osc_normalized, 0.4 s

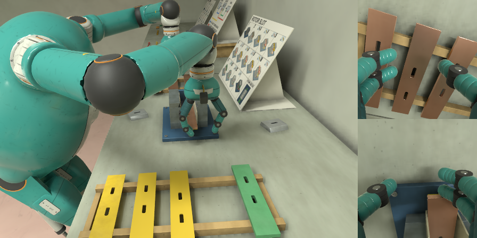R 451 -273 46, 0 0 -100, -99 11 0, 49, tips 0 -34 146, 12 32 147, -12 33 147. L 433 165 83, 0 -1 -100, -99 -13 0, 49, tips 0 34 145, 12 -32 147, -12 -32 147. Base. Camera 305 -941 401, 11 90 -43, 99 -15 -5

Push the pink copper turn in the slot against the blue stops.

[0.000, 0.000, 0.000, 0.000, 0.000, 0.000, 0.23, 0.000, 0.000, 0.000, 0.000, 0.000, 0.000, 0.000, 0.000, 0.000, -0.006, 0.221, -0.100, 0.001, 0.002, -0.313, 0.22, 0.000, 0.000, 0.000, 0.000, 0.000, 0.000, 0.000, 0.000, 0.000, 0.000, 0.000, 0.000]
